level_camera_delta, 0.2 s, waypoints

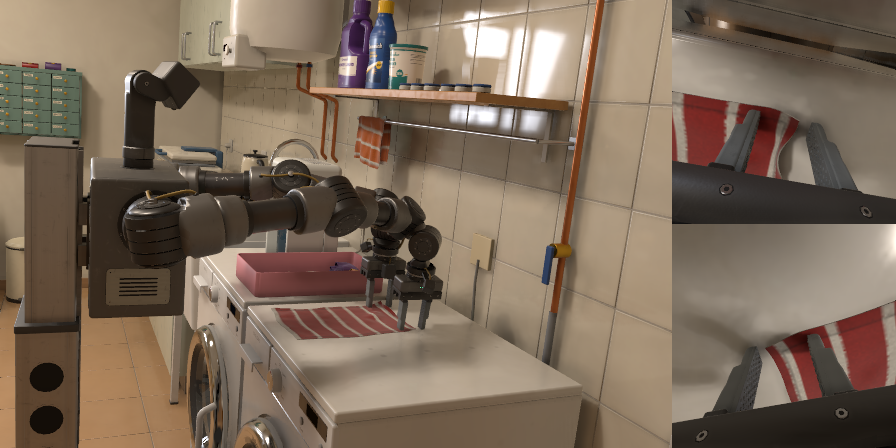R 226 511 1524, -4 99 9, -94 -1 -35, 46. L 158 511 1683, -2 100 -1, 94 2 35, 46. Base. Camera 1375, 2 18 98, 100 -8 0

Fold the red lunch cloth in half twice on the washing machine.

R499501500500500501495 L499501499499500500494 B500500500
